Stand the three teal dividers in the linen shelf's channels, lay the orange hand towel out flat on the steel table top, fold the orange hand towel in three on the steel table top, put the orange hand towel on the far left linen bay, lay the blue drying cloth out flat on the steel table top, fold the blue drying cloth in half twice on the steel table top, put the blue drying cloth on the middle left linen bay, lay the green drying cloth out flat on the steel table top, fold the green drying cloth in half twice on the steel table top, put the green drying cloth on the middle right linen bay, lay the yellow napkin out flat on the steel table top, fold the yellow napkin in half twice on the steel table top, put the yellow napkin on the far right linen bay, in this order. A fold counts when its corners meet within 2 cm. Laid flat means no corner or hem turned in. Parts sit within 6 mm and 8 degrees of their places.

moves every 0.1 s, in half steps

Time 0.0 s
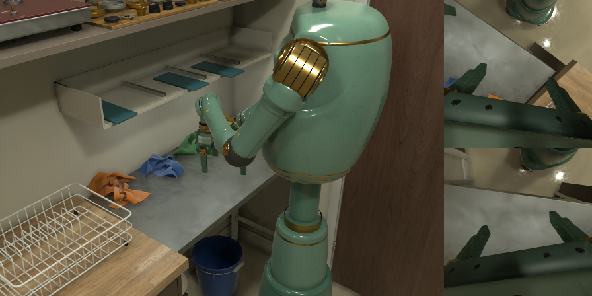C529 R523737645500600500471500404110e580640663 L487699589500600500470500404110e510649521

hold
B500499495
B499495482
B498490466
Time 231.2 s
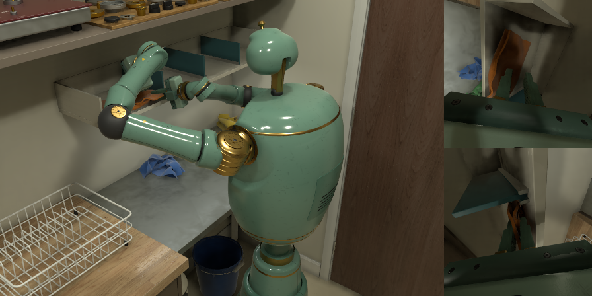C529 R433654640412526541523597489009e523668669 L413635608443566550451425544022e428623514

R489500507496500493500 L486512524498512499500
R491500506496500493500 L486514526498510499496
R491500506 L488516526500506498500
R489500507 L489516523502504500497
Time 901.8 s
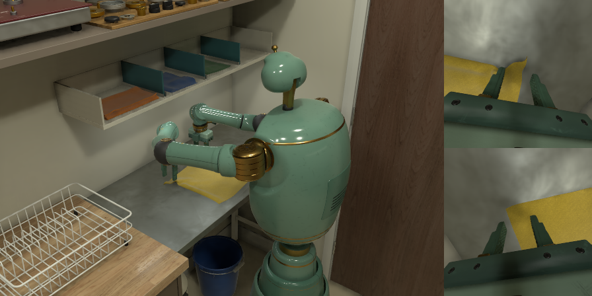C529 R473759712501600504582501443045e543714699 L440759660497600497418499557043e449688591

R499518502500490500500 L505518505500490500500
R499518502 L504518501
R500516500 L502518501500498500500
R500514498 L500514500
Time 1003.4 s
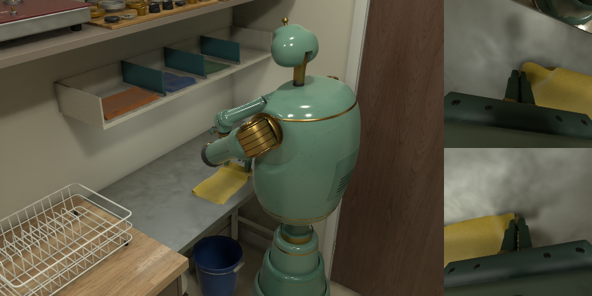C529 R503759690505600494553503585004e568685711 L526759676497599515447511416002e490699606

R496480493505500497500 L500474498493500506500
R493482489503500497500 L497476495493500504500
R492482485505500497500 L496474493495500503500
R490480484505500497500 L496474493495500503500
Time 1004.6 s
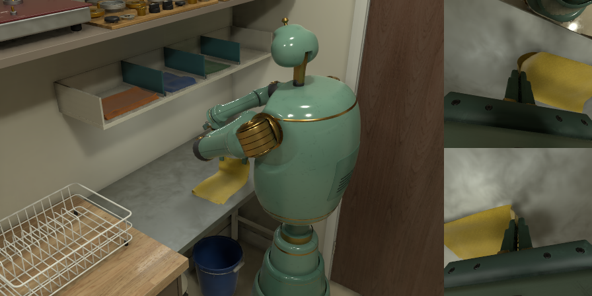C529 R498749682510600500553495585004e558679709 L522746670494599511447507415002e482693606

R493488489504500499500 L487488483
R496490491 L491490488500500500500
R496492493 L496492491
L499496494
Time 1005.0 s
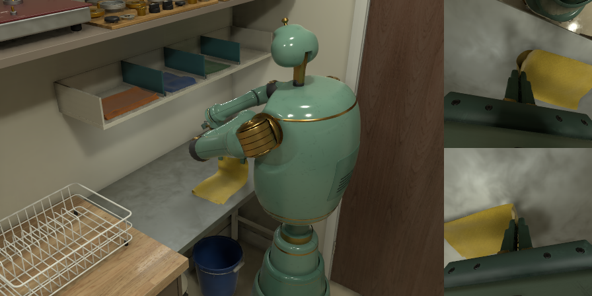C529 R497747680510599502553493585004e556678708 L520744667495599512447507416002e479692604

L500500498500500500500
hold
hold
R499496496 L499496494
R496494493 L496492491502500500500
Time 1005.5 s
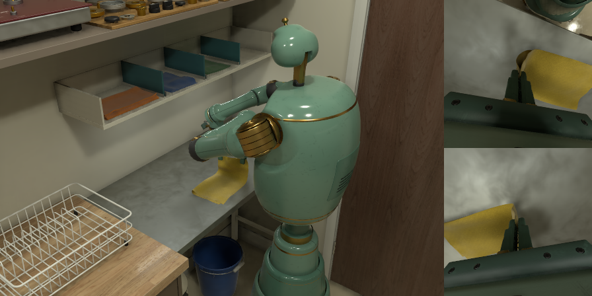C529 R496746680510599501553493585004e556677708 L520744667495599512447507415002e478692603

R493490487501500498500 L493490487
R492488485503500497500 L490488486501500498500
R490488484 L489488482501500498500
R489490482502500500500 L488488478502500500500
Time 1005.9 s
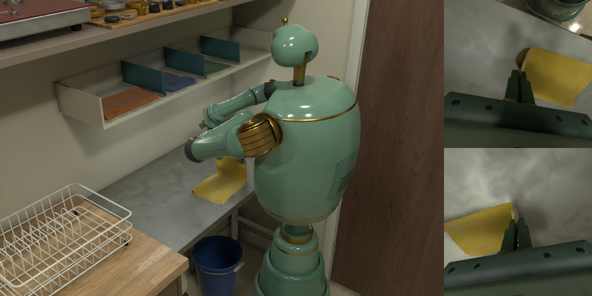C529 R495744677512599503553491584004e552676706 L518742664496599513447509416002e475691600

R489490480504500499500 L486488477502500500500
R488490478 L486488477501500498500
R486490479503500497500 L486490477501500498500
R487490481503500497500 L486490477504500499500
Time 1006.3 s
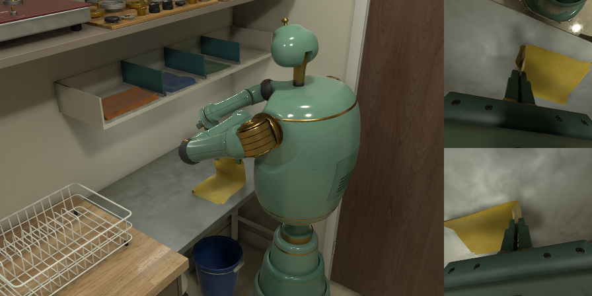C529 R492742673513599505553489584004e548674703 L515739659497599515447511416002e470690595

R489492480 L486492479504500499500
R491496482502500500500 L489496482501500498500
R493498487 L493498487
R496498491501500498500 L496498491
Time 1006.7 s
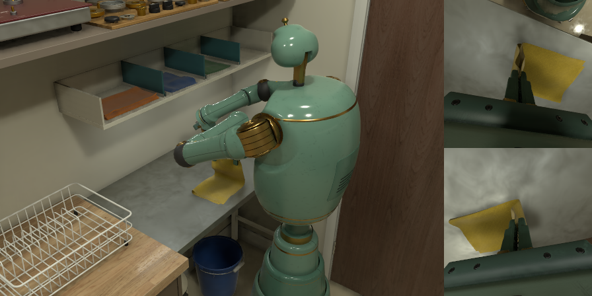C529 R490741669514599507553487584004e544674700 L512738655499599517447514416002e466690591

L497498495502500500500
R500498498
hold
hold
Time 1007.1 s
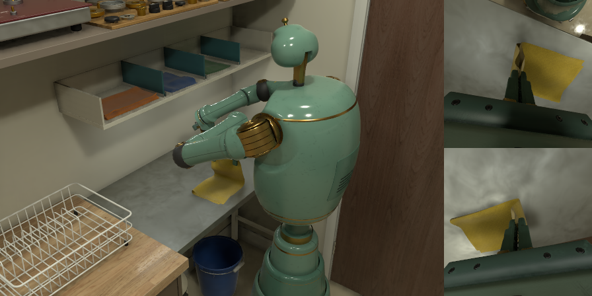C529 R489741668515599507553486584004e543673699 L512738654499598518447515416002e466691590

hold
R503500503 L502500501 B500501500
R506500507 L505500505 B500503500
R508500508 L508498508 B500506500
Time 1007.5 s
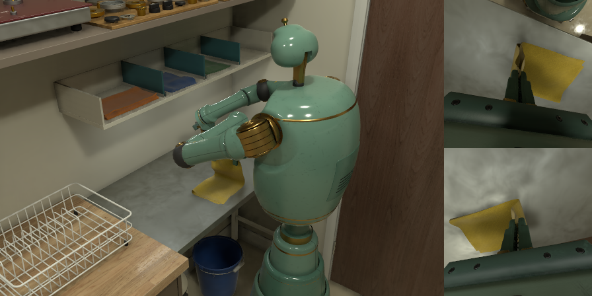C529 R489741669514599507553486584004e544673699 L512738654499598518447514416002e466691590

R509498512 L511498512 B500508500
R512498515 L512500514 B500510500
R515500519 L515500519 B499511500
R516500521 L516498521 B499512500
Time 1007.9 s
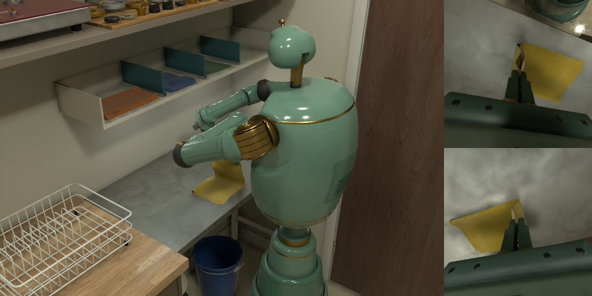C529 R490741669514599507553486584004e544673699 L512738655499598518447514416002e466690590

R518498522 L518498522 B499514500
R519498524 L519498524 B499515500
R518500522 L519498524 B500516500
R519500524 L519498524 B500516500
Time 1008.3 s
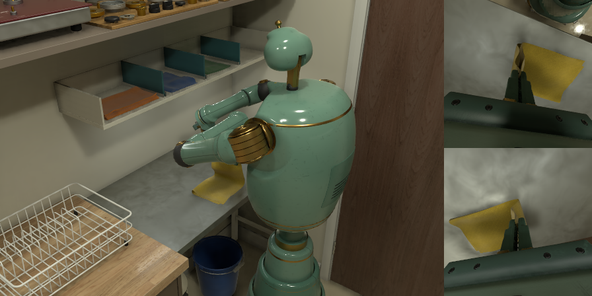C529 R489741669514599507553486584004e545673697 L512738655499598518447514416002e466690590

R519500526 L519500524 B499515500
R521498524 L521500524500500500500 B499515501
R518498522 L520498522 B499514501
R513500519 L515498519e522504515 B499512500
